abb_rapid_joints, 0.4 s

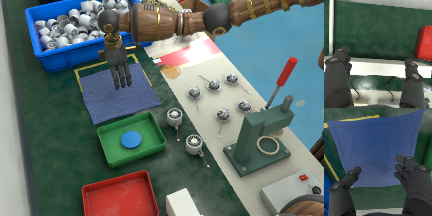R joints 48 29 43 19 -95 -109, 637 -546 84, -1 0 -100, 3 100 0, 82, tips 0 -50 145, 23 49 147, 0 49 147, -23 49 147. L joints 40 0 90 0 -107 90, 698 236 230, 39 0 -92, 0 -100 0, 126, tips 0 76 145, 23 -74 147, 0 -74 147, -23 -74 147. Torso joints 745. Camera 800 283 857, -24 -61 -76, -92 39 -2
T_ROB_R: MoveAbsJ [47.7,29.4,43.2,19.1,-94.9,-109.1], vmax, fine, tool0;
T_ROB_R: g_MoveTo 81.7;
T_ROB_R: Set_thumb [0.0,-50.4,144.8];
T_ROB_R: Set_index [23.0,49.1,146.7];
T_ROB_R: Set_middle [0.0,49.0,146.7];
T_ROB_R: Set_ring [-23.0,48.9,146.7];
T_ROB_L: MoveAbsJ [39.8,0.0,89.7,0.1,-106.7,90.0], vmax, fine, tool0;
T_ROB_L: g_MoveTo 126.1;
T_ROB_L: Set_thumb [0.0,75.7,144.9];
T_ROB_L: Set_index [23.0,-74.1,146.5];
T_ROB_L: Set_middle [0.0,-74.1,146.5];
T_ROB_L: Set_ring [-23.0,-74.1,146.5];
Set_torso [744.8];

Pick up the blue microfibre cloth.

T_ROB_R: MoveAbsJ [48.3,28.6,38.2,18.3,-90.5,-110.1], vmax, fine, tool0;
T_ROB_R: g_MoveTo 125.5;
T_ROB_R: Set_thumb [0.0,-75.1,145.0];
T_ROB_R: Set_index [23.0,72.9,147.0];
T_ROB_R: Set_middle [0.0,72.7,147.0];
T_ROB_R: Set_ring [-23.0,72.8,147.0];
